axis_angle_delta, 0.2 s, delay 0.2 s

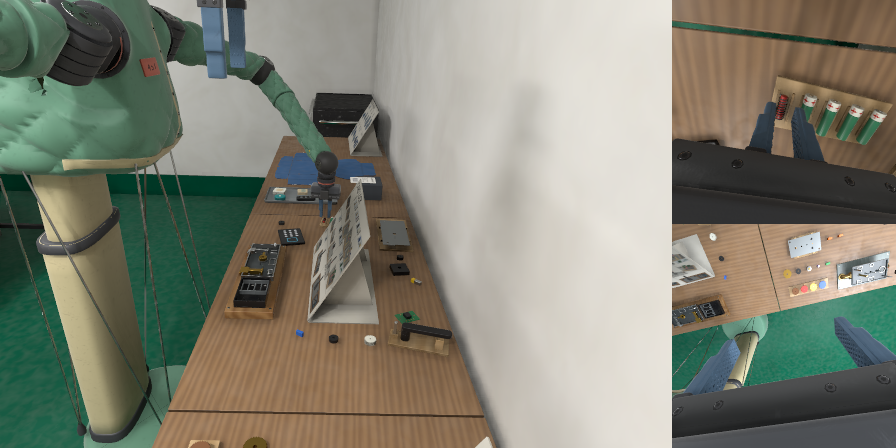R 470 -588 689, 0 0 -100, 0 -100 0, 110. L 586 412 41, -1 0 -100, 99 -12 -1, 20. Base. Camera 603 -1183 745, 1 91 -42, 100 0 3

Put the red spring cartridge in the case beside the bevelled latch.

right position: 0.0 0.0 0.0; rotation: 0.94 0.33 0.11 0.1
left position: -0.1 -0.1 -0.7; rotation: 0.20 -0.43 -0.88 0.2
base: 0.0 0.0 0.0
